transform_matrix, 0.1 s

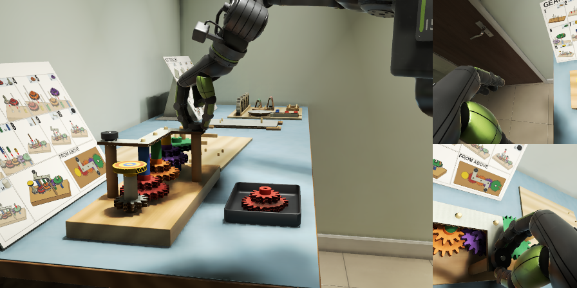R 389 -339 970, 1 0 -100, 51 -86 0, 21, tips 10 30 123, 24 64 125, 6 66 125, -10 41 58, -21 40 53. L 424 -45 1272, 0 0 -100, -100 0 0, 96, tips 15 12 123, 21 -106 124, 4 -106 125, -13 -107 122, -28 -104 102. Base. Camera 665 493 1108, -35 -91 -20, -93 36 0
right matrix: 0.862 0.506 0.005 0.389 0.506 -0.862 0.000 -0.339 0.004 0.003 -1.000 0.970; gripper: 0.021; thumb: 0.010 0.030 0.123; index: 0.024 0.064 0.125; middle: 0.006 0.066 0.125; ring: -0.010 0.041 0.058; little: -0.021 0.040 0.053
left matrix: 0.000 -1.000 -0.002 0.424 -1.000 0.000 0.002 -0.045 -0.002 0.002 -1.000 1.272; gripper: 0.096; thumb: 0.015 0.012 0.123; index: 0.021 -0.106 0.124; middle: 0.004 -0.106 0.125; ring: -0.013 -0.107 0.122; little: -0.028 -0.104 0.102
base: 0.000 0.000 0.000

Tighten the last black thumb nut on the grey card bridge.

right matrix: 0.839 0.543 0.004 0.388 0.543 -0.839 0.001 -0.339 0.004 0.002 -1.000 0.970; gripper: 0.006; thumb: 0.020 0.044 0.120; index: 0.023 0.059 0.123; middle: 0.006 0.057 0.122; ring: -0.010 0.041 0.057; little: -0.021 0.041 0.051
